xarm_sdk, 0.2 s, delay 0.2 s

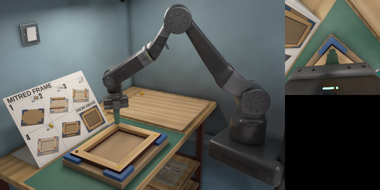R 537 321 885, 0 0 -100, -51 -86 0, 0. Base. Camera -390 1015 1470, 68 -63 -37, -69 -72 -3
arm.set_servo_cartesian([536.6, 321.2, 885.1, 180.0, 0.1, -30.6])
arm.set_gripper_position(0)
base.move(0.0, 0.0, 0.0)

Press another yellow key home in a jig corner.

arm.set_servo_cartesian([542.5, 314.0, 903.5, 179.9, 0.1, -30.7])
arm.set_gripper_position(247)
base.move(0.1, -0.1, 0.0)
